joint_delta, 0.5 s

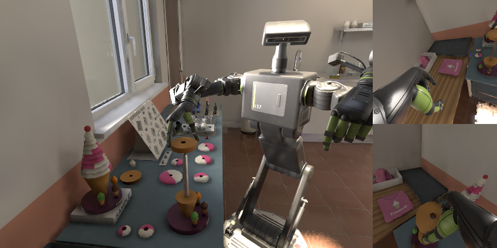R joints 83 28 -67 97 50 -83 91, 592 -47 331, 16 41 -90, 94 -34 1, 62, tips 15 -6 124, 15 99 125, 6 45 63, -10 43 55, -22 42 51. L joints 78 68 -38 101 84 -93 28, 472 354 412, -1 -18 -98, -100 7 0, 27, tips 15 -18 124, 15 -76 125, 6 -43 74, -10 -41 66, -22 -39 60. Torso joints 446. Base. Camera 1046 465 648, -64 -69 -35, -72 69 -4

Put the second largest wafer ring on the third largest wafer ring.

R476499490506476515511484t500517502i500484502m500499501r500500500l500500500 L500500500500500500500501t500499500i500501500m500500500r500500500l500500500 B500500500
